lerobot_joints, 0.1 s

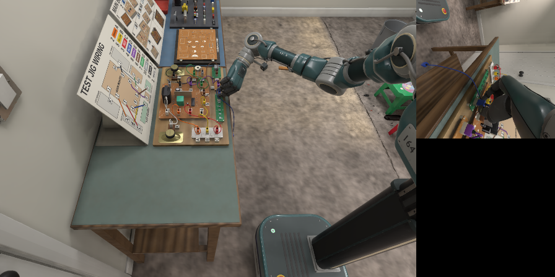R joints -6 39 36 65 -91 87 27, 407 -512 831, 72 -1 -69, -1 100 -2, 4, tips 16 33 124, 17 59 126, 7 45 63, -11 43 56, -22 42 51. Torso joints 777. Base. Camera 484 217 1550, -3 -57 -82, -100 2 1
{"j1.pos": -5.5, "j2.pos": 38.6, "j3.pos": 36.1, "j4.pos": 65.4, "j5.pos": -90.5, "j6.pos": 87.0, "j7.pos": 26.8, "grip.pos": 4, "thumb_x.pos": 16.1, "thumb_y.pos": 33.5, "thumb_z.pos": 124.5, "index_x.pos": 16.9, "index_y.pos": 59.0, "index_z.pos": 125.5, "middle_x.pos": 6.6, "middle_y.pos": 45.1, "middle_z.pos": 62.8, "ring_x.pos": -10.6, "ring_y.pos": 42.9, "ring_z.pos": 55.7, "little_x.pos": -22.0, "little_y.pos": 41.9, "little_z.pos": 51.0, "t1.pos": 776.6, "forward.pos": 0.0, "left.pos": 0.0, "turn_left.pos": 0.0}

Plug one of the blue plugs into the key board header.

{"j1.pos": -5.4, "j2.pos": 38.6, "j3.pos": 36.0, "j4.pos": 65.1, "j5.pos": -90.6, "j6.pos": 87.0, "j7.pos": 26.6, "grip.pos": 0, "thumb_x.pos": 18.5, "thumb_y.pos": 47.8, "thumb_z.pos": 120.2, "index_x.pos": 18.1, "index_y.pos": 43.9, "index_z.pos": 119.6, "middle_x.pos": 6.5, "middle_y.pos": 45.1, "middle_z.pos": 62.8, "ring_x.pos": -10.8, "ring_y.pos": 43.2, "ring_z.pos": 55.3, "little_x.pos": -21.2, "little_y.pos": 41.1, "little_z.pos": 51.7, "t1.pos": 776.5, "forward.pos": 0.0, "left.pos": -0.2, "turn_left.pos": 0.0}
